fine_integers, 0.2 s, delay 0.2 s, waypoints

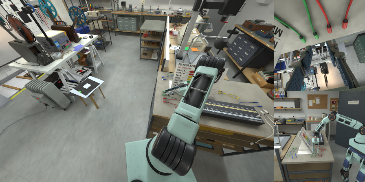R 496 -250 919, 34 69 -64, -89 45 0, 40. Base. Camera -4 123 1587, 64 -10 -76, -16 -99 0
49638,-25018,91872,-12241,19896,5741,3962,0,0,0

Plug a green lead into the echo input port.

49758,-24905,91429,-12262,19893,5709,3964,25,37,0
